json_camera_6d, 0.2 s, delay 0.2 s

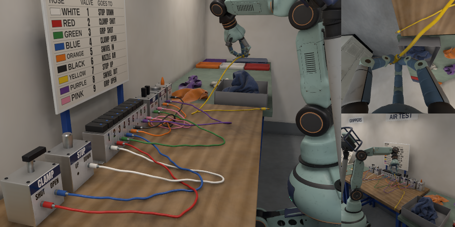R 326 -267 1391, 47 70 53, -52 -26 81, 5, tips 0 -18 145, 4 5 145, -5 4 145. Base. Camera 461, -1 -95 -30
{"arm": {"position": [0.326, -0.267, 1.391], "rotation": [-0.708, 0.663, -0.243, -0.523, -0.260, 0.812], "gripper": 0.005, "thumb": [0.000, -0.018, 0.145], "index": [0.004, 0.005, 0.145], "middle": [-0.005, 0.004, 0.145]}, "base": [0.000, 0.000, 0.000]}

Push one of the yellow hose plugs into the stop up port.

{"arm": {"position": [0.324, -0.271, 1.388], "rotation": [-0.708, 0.662, -0.247, -0.522, -0.255, 0.814], "gripper": 0.012, "thumb": [0.000, 0.000, 0.136], "index": [-0.018, -0.010, 0.125], "middle": [0.018, -0.010, 0.126]}, "base": [0.000, 0.000, 0.000]}
